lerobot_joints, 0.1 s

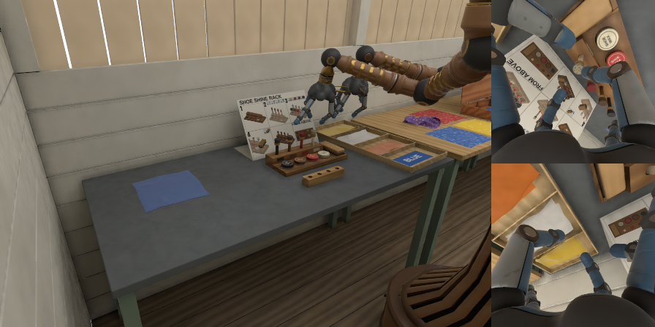R joints 16 63 -71 93 51 -103 48, 728 41 190, 21 0 -98, 94 29 20, 48, tips 0 -34 179, 146 0 157, 0 34 179, -146 0 158. L joints -47 61 75 106 -55 -102 -37, 725 253 191, 21 0 -98, -96 -18 -21, 48, tips 0 34 179, 146 0 157, 0 -33 179, -144 0 160. Torso joints 373. Base. Camera -378 1272 640, 79 -45 -42, -50 -86 -1
{"right_j1.pos": 15.8, "right_j2.pos": 62.9, "right_j3.pos": -71.0, "right_j4.pos": 93.0, "right_j5.pos": 50.8, "right_j6.pos": -103.2, "right_j7.pos": 48.3, "right_grip.pos": 25, "right_thumb_x.pos": 0.0, "right_thumb_y.pos": -34.0, "right_thumb_z.pos": 179.0, "right_index_x.pos": 146.2, "right_index_y.pos": -0.2, "right_index_z.pos": 157.5, "right_middle_x.pos": 0.0, "right_middle_y.pos": 33.8, "right_middle_z.pos": 179.2, "right_ring_x.pos": -146.1, "right_ring_y.pos": 0.1, "right_ring_z.pos": 157.5, "left_j1.pos": -47.4, "left_j2.pos": 61.0, "left_j3.pos": 75.1, "left_j4.pos": 106.0, "left_j5.pos": -54.8, "left_j6.pos": -102.1, "left_j7.pos": -36.9, "left_grip.pos": 24, "left_thumb_x.pos": 0.0, "left_thumb_y.pos": 34.0, "left_thumb_z.pos": 179.1, "left_index_x.pos": 146.3, "left_index_y.pos": -0.1, "left_index_z.pos": 157.3, "left_middle_x.pos": 0.2, "left_middle_y.pos": -33.4, "left_middle_z.pos": 178.8, "left_ring_x.pos": -143.8, "left_ring_y.pos": -0.3, "left_ring_z.pos": 159.6, "t1.pos": 372.8, "forward.pos": 0.0, "left.pos": 0.0, "turn_left.pos": 0.0}

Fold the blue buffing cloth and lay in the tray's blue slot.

{"right_j1.pos": 15.6, "right_j2.pos": 63.0, "right_j3.pos": -71.1, "right_j4.pos": 92.8, "right_j5.pos": 50.8, "right_j6.pos": -103.2, "right_j7.pos": 48.3, "right_grip.pos": 25, "right_thumb_x.pos": 0.0, "right_thumb_y.pos": -33.9, "right_thumb_z.pos": 179.0, "right_index_x.pos": 145.5, "right_index_y.pos": -0.2, "right_index_z.pos": 157.4, "right_middle_x.pos": -0.8, "right_middle_y.pos": 34.4, "right_middle_z.pos": 179.0, "right_ring_x.pos": -146.5, "right_ring_y.pos": 0.1, "right_ring_z.pos": 157.3, "left_j1.pos": -47.2, "left_j2.pos": 61.0, "left_j3.pos": 75.2, "left_j4.pos": 105.9, "left_j5.pos": -54.8, "left_j6.pos": -102.1, "left_j7.pos": -37.0, "left_grip.pos": 25, "left_thumb_x.pos": 0.0, "left_thumb_y.pos": 34.0, "left_thumb_z.pos": 179.1, "left_index_x.pos": 145.7, "left_index_y.pos": -0.1, "left_index_z.pos": 156.9, "left_middle_x.pos": 0.2, "left_middle_y.pos": -33.5, "left_middle_z.pos": 178.8, "left_ring_x.pos": -147.4, "left_ring_y.pos": -0.3, "left_ring_z.pos": 156.0, "t1.pos": 372.8, "forward.pos": -0.2, "left.pos": 43.8, "turn_left.pos": 0.1}
